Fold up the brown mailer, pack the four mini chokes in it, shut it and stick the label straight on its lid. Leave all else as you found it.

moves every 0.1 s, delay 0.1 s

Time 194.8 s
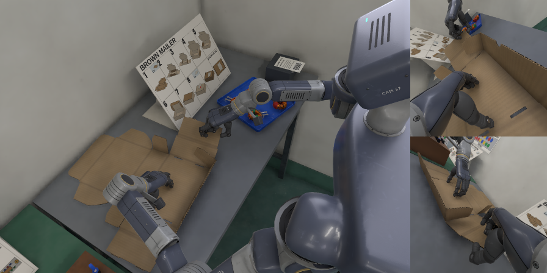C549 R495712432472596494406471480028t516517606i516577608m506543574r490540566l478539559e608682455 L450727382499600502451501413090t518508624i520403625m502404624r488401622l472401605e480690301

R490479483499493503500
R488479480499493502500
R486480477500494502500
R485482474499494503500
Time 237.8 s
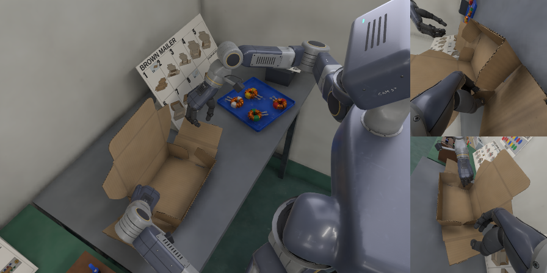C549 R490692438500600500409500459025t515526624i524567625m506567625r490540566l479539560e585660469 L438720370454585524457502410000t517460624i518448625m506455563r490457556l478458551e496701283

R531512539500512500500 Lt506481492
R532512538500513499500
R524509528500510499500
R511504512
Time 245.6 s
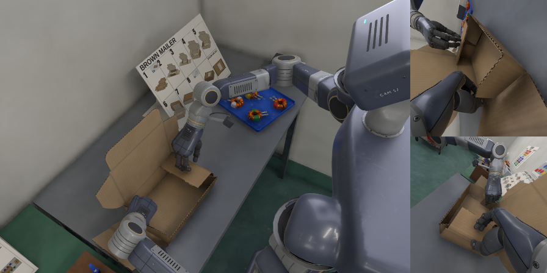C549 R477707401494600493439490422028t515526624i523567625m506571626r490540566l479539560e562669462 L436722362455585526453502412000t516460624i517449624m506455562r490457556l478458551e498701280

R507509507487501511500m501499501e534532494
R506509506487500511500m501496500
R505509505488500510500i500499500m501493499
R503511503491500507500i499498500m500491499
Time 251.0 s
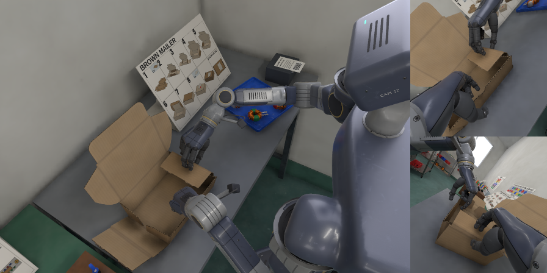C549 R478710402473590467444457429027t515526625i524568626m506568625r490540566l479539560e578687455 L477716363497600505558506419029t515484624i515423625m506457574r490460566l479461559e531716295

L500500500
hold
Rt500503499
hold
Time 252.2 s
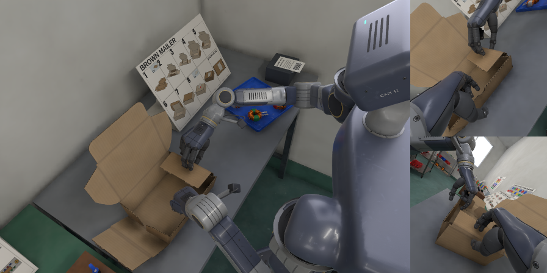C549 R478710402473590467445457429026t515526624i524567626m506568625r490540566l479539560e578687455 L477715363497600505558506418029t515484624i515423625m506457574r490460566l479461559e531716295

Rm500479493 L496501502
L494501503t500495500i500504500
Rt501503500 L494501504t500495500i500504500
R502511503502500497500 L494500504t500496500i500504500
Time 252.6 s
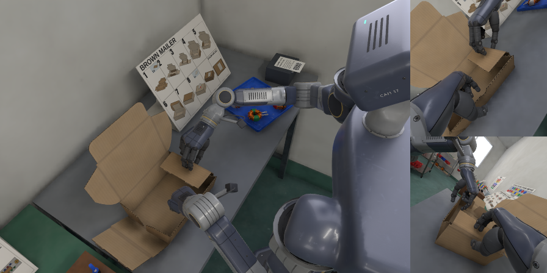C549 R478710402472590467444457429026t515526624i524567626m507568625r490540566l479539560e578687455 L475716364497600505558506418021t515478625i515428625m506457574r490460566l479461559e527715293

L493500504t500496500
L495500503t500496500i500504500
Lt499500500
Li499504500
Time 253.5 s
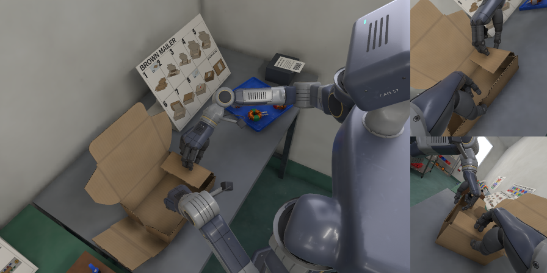C549 R478710402473590467444457429026t515526625i524567626m507566625r490540566l479539560e578687455 L473716365497600505558506418015t515477625i516437625m506457574r490460566l479461559e523714291

Li500504500
Li500504500
Rm500483494 Li500504500
Li500504500
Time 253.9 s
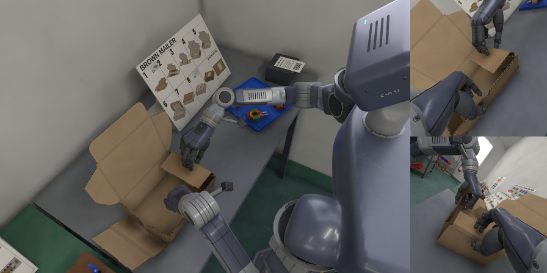C549 R478710402473590467445457428026t514526624i524567626m505566625r490540566l479539560e578687455 L473716365497600505558506418013t515477625i516441625m506457574r490460566l479461559e523714291

Rt502503500m500484494 Li501505500
Li501505500
Rt502504500 Lt500499500i501505500
Rm500485495 Lt501491498i501505498
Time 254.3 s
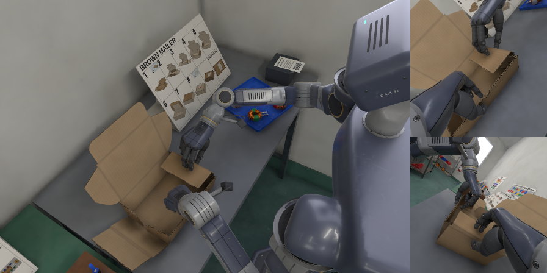C549 R478710402473590467445457429026t514526624i524567626m505566624r490540566l479539560e578687455 L473716365497600505558506418010t515477625i517447626m506457574r490460566l479461559e523714291

Lt501481495i502513493m500500497r500499498l500500498
Rt502504499 Lt502472491i504520488r500500497
Rm500486496 Lt503474490i504518489m500500497r500500497l500500497
Rm500487496 L500499501t502480493i503515492m500500497r500500497
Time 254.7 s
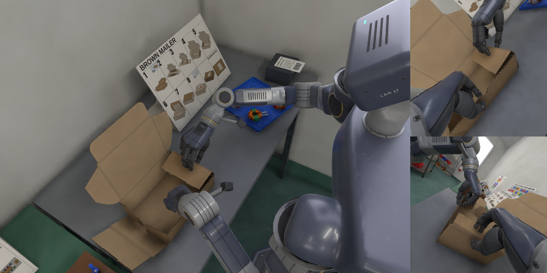C549 R478711403474591467445458428025t515526624i524567626m506565624r490540566l479539560e578687455 L473716365497600505558505419000t516468623i518454622m506457571r490460564l479460558e523714291

Rm500488496 Lt502478492i504517491m500500497r500500497l501499498
Lm500500497r500500497l501499498
Rm500489497 Lt501476491i504520489m500500497r500500497l501499498
R501510501504501496500 L501500500500501500500t501475491i504521489m500500497l500500498
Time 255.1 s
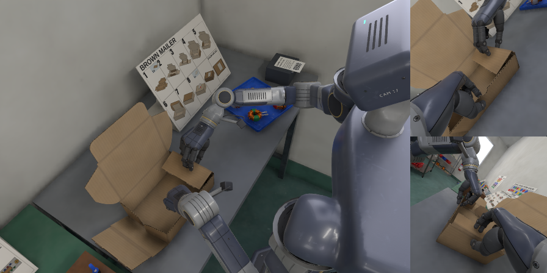C549 R478711403473591467444458428025t516526624i524567626m507565624r490540566l479539560e578687455 L472716365497600505558506419000t516468623i518454622m506457568r490460560l479460555e523714291

R501512499507502493500m499490497 L502500499m500500497r500499497l500500498
R501514500509501491500t500503500
R502516501509500491500m499491498 Lm500499498l500499498
R502516502507501493500t500503500 L501500500
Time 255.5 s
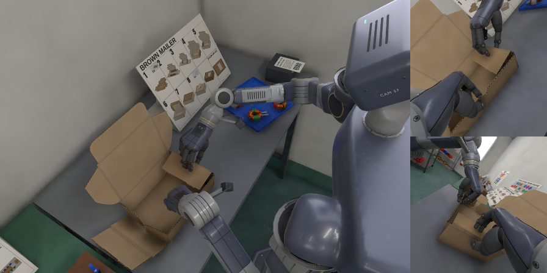C549 R478711402479595475441467426025t515526624i524567626m507565623r490540566l479539560e573682458 L473716364497600505557506418000t516468624i518455623m506456565r491459557l479459553e523714292

Rm499491501 Lm500499498r499499499
Rm499492501
R503517503502500496500t500503499m499492502
Rm499493502 Li504522487r500498499
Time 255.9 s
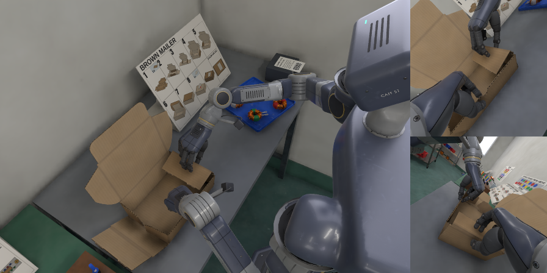C549 R478711402480596478440471425025t515527625i524567626m506565623r490540566l479539560e573681459 L473716364497600505557506418000t516468624i518455623m506455563r490458556l478459551e524714292

Rm500493503
R502516503m500494503 L499500501e497498496
R502513503501500497500m500494504 L498500502e494498496
R503509502500500498500m499495504e502501500 L496500503e491498497
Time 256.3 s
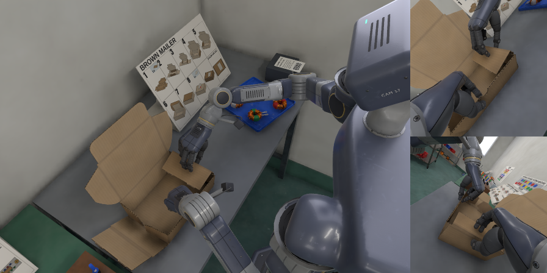C549 R478711402480595478441470425025t515527624i524567626m506565624r490540566l479539560e573681459 L473716364497600505557506418000t516468624i518455623m506455562r490457556l478459551e523714291

R502508501500500498500e501500501 L495500504
R500510500m500496502e498499500 L495500504
R499510499m500497501
R499510499m500498500 L498500501
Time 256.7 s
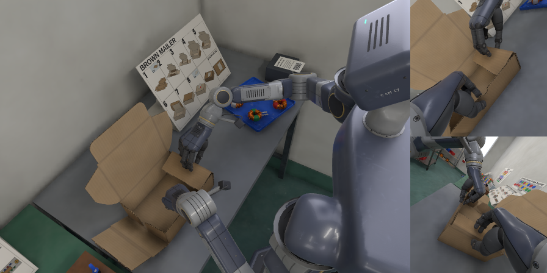C549 R478710402480595476441469426024t515527624i524567626m506564626r490540566l479539560e573681459 L471716365497600504557505418000t517468624i518455623m506455562r490457556l478459551e519713290

Rt500502500m500499500
R500510500t500502500m500501500
Rm500501501
Rm500502501
Rm500503502
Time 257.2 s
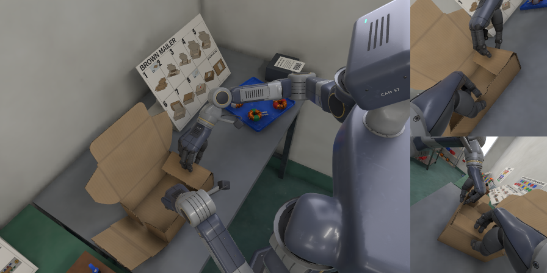C549 R477710402480595477441469426025t515526624i524567626m506564624r490540566l479539560e573680459 L471716365497600504557505418000t517468624i518455623m506455562r490457556l478459551e519713290

R499509498
R498510497m501503502
R498510497m501504503
Rm501505503
hold
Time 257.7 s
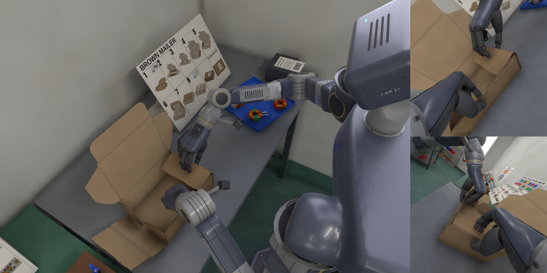C549 R477711401480595477440470426027t515524625i524567626m507565624r490540566l479539560e572680459 L471716365497600504557505418000t516468624i518455623m506455562r490457556l478459551e519713290

Rt501505499m500505503
Rt501506499m500504503
hold
Lt499479492i503517490
Rt500507499 Lt500492498i501507497
Rm499501502 Lt500501500i500499500
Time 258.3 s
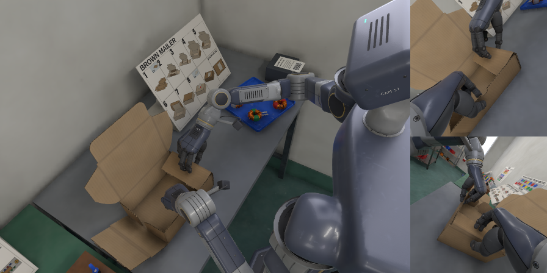C549 R477711402480595477440470426029t515524625i524567626m507569626r490540566l479539560e572681459 L471715366497600504557505418000t516469624i518455623m506455562r490457556l478459551e519713290

Rm499500502 L500499500t500502500i500498500
Rt501508499 L500497500t500503500i500497500
Rm500499501 L499483499500501500500t500503500i499496500
Rt501507499m500497500 L497468498500502500500t500510500i498481501m500501505r500501502l500501503
R500506498500501499500m500496500 L491467496500508500500t499513500i498476502m500503505r500502506
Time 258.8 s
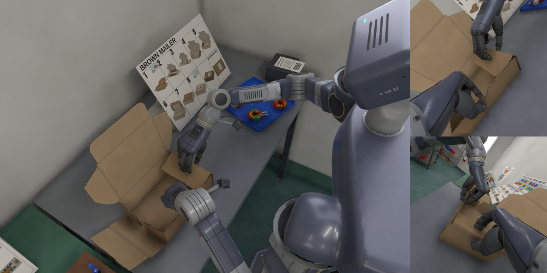C549 R477712401481595477440470426029t515526624i524568626m506572627r490540566l479539560e572681459 L470710366497600504556505417005t516473624i517451623m506455563r490457556l478459551e509709288

Rt501507499m500495499 L485476493500514500500t499508500i498479502m500501507r500502504l501503504
Rm500494499 L482485492500516500500t499502500i499489501m500500504r500503504l501501505
Rm500493498 L482491492500517500500i500496500m500499506r500502504
Rm500492498 L482495492501517500500t500498500i500498500
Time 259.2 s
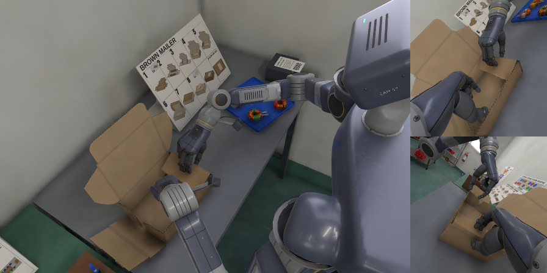C549 R477712401480595477440469426029t515526625i524568626m506572627r490540566l479539560e572681458 L464701363498600504538505408025t515482624i515427625m506457570r490460561l479461557e497702284

Ri500499499m500492497 L482497492501517500500l500500502
Rm500491497 L482497492500517500500r500500502
Rm500490497 L482497493500517501500m500500501r500499501e483485494
Ri500499500m500489497 L483497496501517503500r500499501
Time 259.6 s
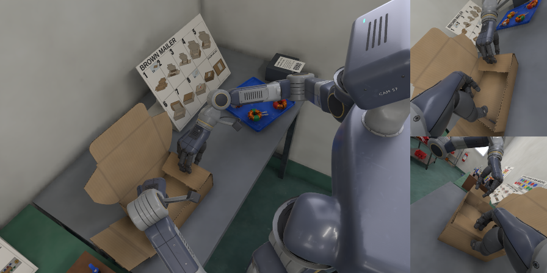C549 R476712401480595477440470426029t515526625i524567625m507571627r490540566l479539560e572681458 L456699359499600505512505401024t515481624i515426625m506457574r490461565l479461559e491696281

Rm499489496 L484498497501516505500r500499501
Rt501508499m499488496 L484500498502515506500
Rt501508498 L485501499502515507500
R501505499501500499500m500487495 L486502500502514509500
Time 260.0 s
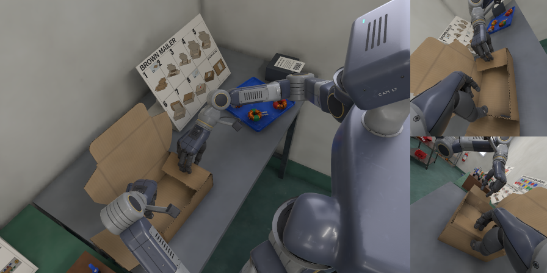C549 R476712401481595477440470426029t515525625i524567625m506571626r490540566l479539560e572681459 L448698358493599508487507401024t515481624i515426625m506457574r490460566l479461559e486692281

Rt502509498 L486503501503514510500
Rm500486495 L487504502503513511500
Rm499487496 L487505503503512512500
L487505503504512512500
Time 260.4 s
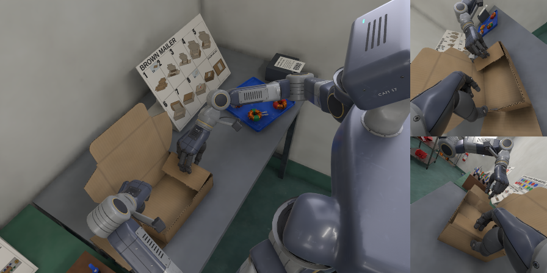C549 R476712401481595477440470426028t515525624i524567625m507569625r490540566l479539560e572681459 L442700359479597514466507406024t515481624i515426625m506457574r490460566l479461559e485691282

Rt501510499i500500501m499486496 L487505503504512512500
L488505503504512512500
Rt502511498 L488505503503511511500
Rm499485495 L492503502502507507500
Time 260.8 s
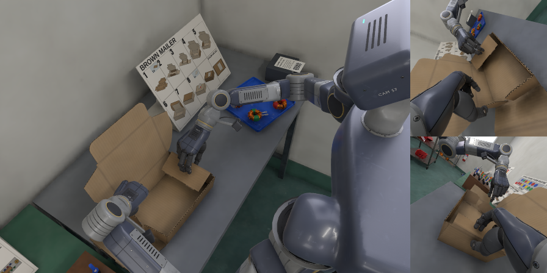C549 R476712401481595477440470426028t515525625i524567626m507569626r490540566l479539560e572681459 L435702361466591524448503415024t515481624i515426625m506457574r490460566l479461559e485691282

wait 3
Rt502511498m499485495
Rt502512497i500500499
Rm499484494 L501500499
hold
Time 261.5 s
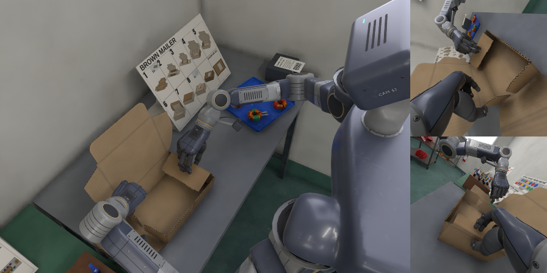C549 R476712401481595477440470426028t514525624i524567625m506569626r490540566l479539560e572681459 L434702361463589527445502417024t515481624i515426625m506457574r490460566l479461559e485691282

hold
hold
Rt503513497 L501499499500493497500t500508500i500492500
Rm500483494 L502499499500485495500t500516500i500484500e506504496
L503498498501482494500t500520500i500481500
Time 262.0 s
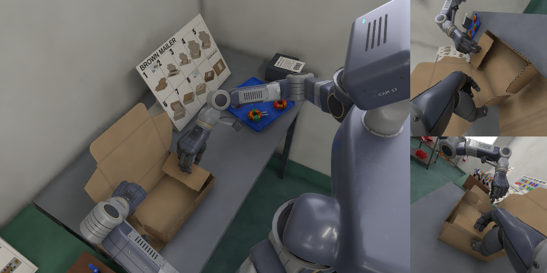C549 R476712401481595477440470426028t515525624i524567625m506569625r490540566l479539560e572681459 L434702361464590524451504413030t515484624i515422626m506457574r490460566l479461559e486692282

L502498498501483494500t500514500
Rt502514498 L502498498501483494500
Rt502514497 L503498498500483494500
L503498498500483494500
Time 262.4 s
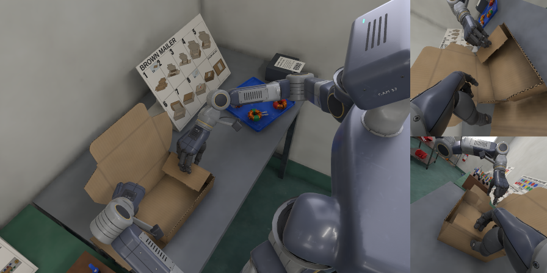C549 R476712401480595477440470426028t515525625i524567625m507568625r490540566l479539560e572681459 L435702360467593516477508403055t515501624i515406626m506457574r490460566l479461559e489695281

Rm498483494 L502498498501483494500
R502505499t502514497 L502499498501482494500
Rm498482493 L502499498500482494500
L502499498500483494500
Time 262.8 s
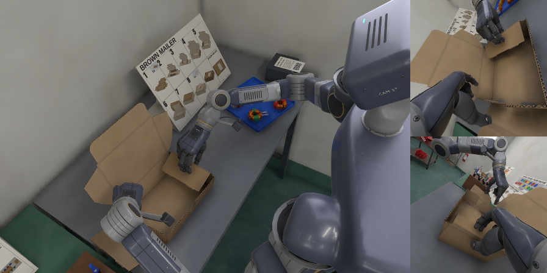C549 R477712401480595477440470426027t514525625i524567625m506568626r490540566l479539560e572681459 L436701359473596509505511401055t515501624i515406626m506457574r490460566l479461559e492697282

Rt503515497 L502500498501483494500
L503501498501483494500e503503500
L502501497500483494500
Rm500482493 L501501496500483494500
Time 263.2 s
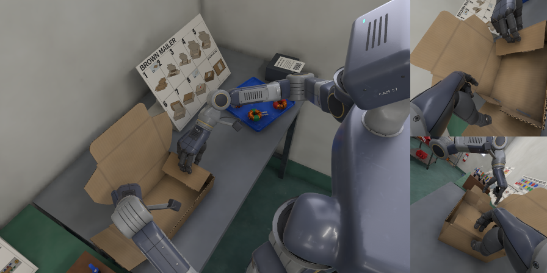C549 R477712401480595477440470426027t514525625i524567625m505568625r490540566l479539560e572681459 L437702358480598504531510406055t515501624i515406626m506457574r490460566l479461559e493699283

Rt504515496 L503502497501483494500
L503503497500483494500
Rt504516496 L503504497500483494500
L503505497500483494500
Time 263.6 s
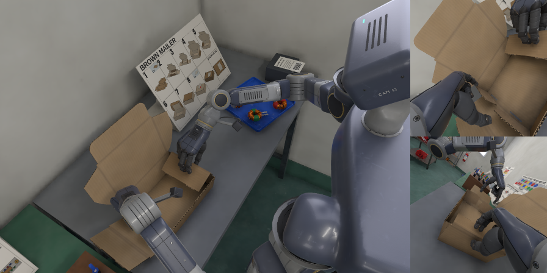C549 R476712401480595477440470426027t515526624i524567625m506568625r490540566l479539560e572681459 L438703356489599501556507417055t515501624i515406626m506457574r490460566l479461559e495700285

L503505496500483494500
L503505496501483494500
L502504496501484495500
L501502497500490497500
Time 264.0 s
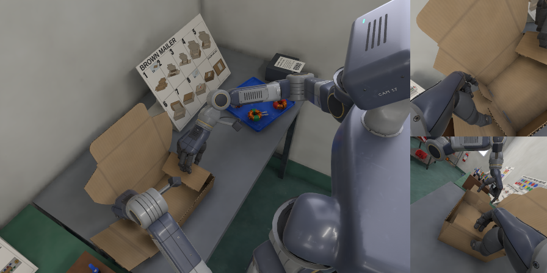C549 R476712401480595477440470426027t515526624i524567625m506568625r490540566l479539560e572681459 L440705355498600501576502435055t515501624i515406626m506457574r490460566l479461559e496702288

hold
hold
Rt503516496 L500504500
L500509500
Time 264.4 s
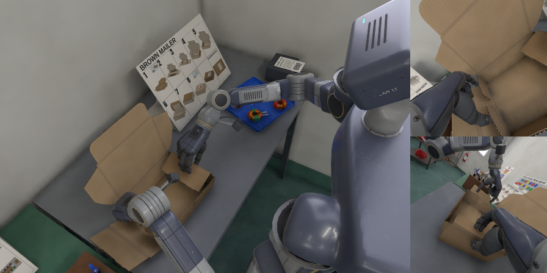C549 R476712401480595477440470426027t515526624i524567625m506568625r490540566l479539560e572681459 L440706354500600501580500439055t515501624i515406626m506457574r490460566l479461559e496703288

Rt503517496 L500510500
Rm499481492 L501509501
L501506500
L501506500
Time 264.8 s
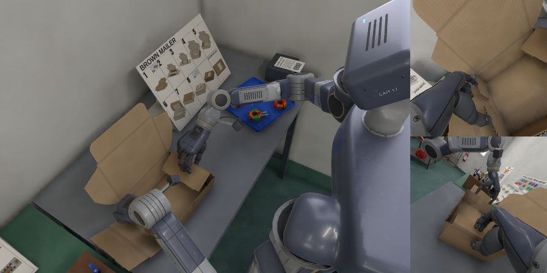C549 R477712401480595477440470426026t515526624i524567625m506568625r490540566l479539560e572681458 L440708355499600501580501439055t514501624i515406625m506457574r490460566l479461559e498704288

hold
Li500499500
hold
hold
L501506500t501491500i501508500
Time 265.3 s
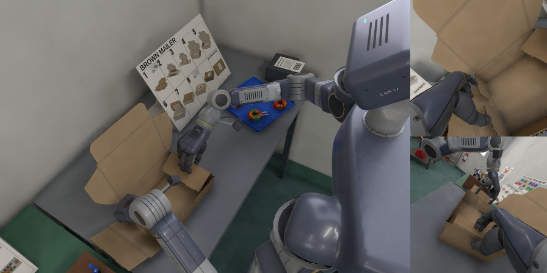C549 R477712401480595477440470426026t515526624i524567625m506568625r490540566l479539560e572681458 L440708355499600501580501439055t514501624i515405625m506457574r490460566l479461559e498704288

L501507500t501488500i501512500
L501508500
Rt504517495 L502508499t500495500i500508501m500500499
L502509499t500491500i501515501m500500497r500500497l500500498
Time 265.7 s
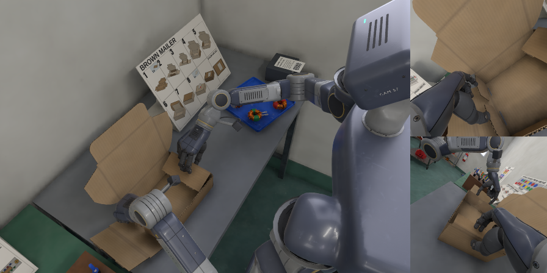C549 R477712401480595477440470426026t515526624i524567625m506568625r490540566l479539560e572681459 L440709355498600502579503439045t515491624i514407625m506457574r490460566l479461559e499704288

L502509498t501487499i502521500
L502509498t501487499m500500497r500500497l501500497
Rt504517496 Lt501490499i502522500m500500497r500500497
Lt500494499i502523499m500500497r500500497l501499498
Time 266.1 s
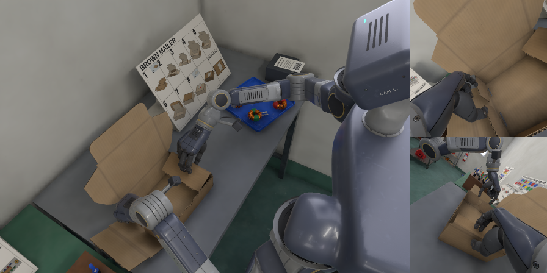C549 R477712401480595477440470426026t515526624i524567625m506568625r490540566l479539560e572681458 L439709356497600503579504439032t516479624i514408625m506457571r490460563l479461557e500705288

R500500499500500500500 L500500499500500500500i502523500m500500497r500500497l501500498
Lm500500497r500500497l500500498
Lt500499500i501513499m500500497l500500498
Rm499485494 Li500503499m500500497r500499497l500500498
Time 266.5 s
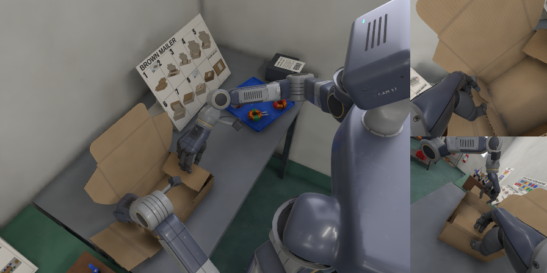C549 R476711401480595476441469425024t516526625i524567625m506563624r490540566l479539560e572681458 L439709355496600503580505440016t516474623i516430625m506457567r491460559l479460554e500705288

Rm499487495 Lm500500497l500499498
Rt502517495m500488495 Lt499507501i499493501m500500503r500500503l500500502
Rm500488496 L501501499499500499500t499515502i499485502m500500510r499501509l500501507
Rm500489496 L502504499498500497500
